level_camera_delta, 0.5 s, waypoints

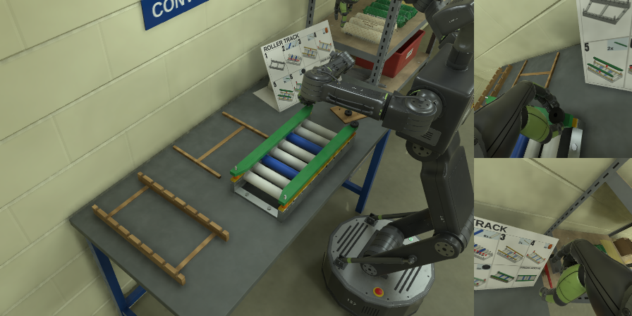R 440 803 1672, 0 100 0, -19 0 98, 34, tips 15 13 124, 15 81 126, 6 44 74, -10 40 66, -21 39 60. L 302 1020 1390, -1 100 1, 100 1 1, 25, tips 16 -26 124, 24 -66 125, 6 -65 125, -10 -43 56, -22 -42 51. Base. Camera 1156, 0 70 72, 100 0 0

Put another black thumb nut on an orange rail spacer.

R500500500500500500499t500500500i500500500m500500499r500500499l500500500 L499503500499530500485t502483495i498510497m500506498r500500500l501501500 B500500500
